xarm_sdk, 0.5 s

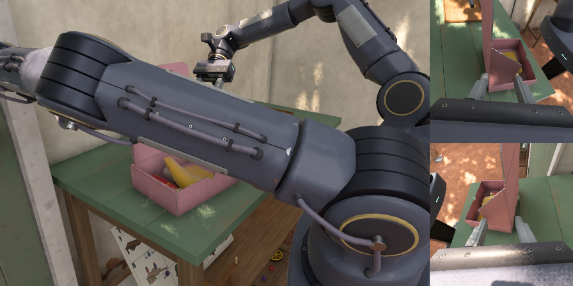R 554 -136 183, -16 77 -62, 99 12 -10, 52. L 585 140 183, -37 -70 -62, -91 39 10, 49. Base. Camera 37 538 427, 53 -74 -41, -82 -58 0
right.set_servo_cartesian([553.7, -135.5, 183.2, -170.7, -51.3, 89.6])
right.set_gripper_position(401)
left.set_servo_cartesian([584.6, 140.3, 182.6, 170.7, -51.4, -106.1])
left.set_gripper_position(378)
base.move(0.0, 0.0, 0.0)

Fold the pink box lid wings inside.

right.set_servo_cartesian([548.4, -116.3, 184.5, -170.5, -51.3, 89.7])
right.set_gripper_position(370)
left.set_servo_cartesian([577.0, 118.1, 183.0, 170.5, -51.4, -105.9])
left.set_gripper_position(402)
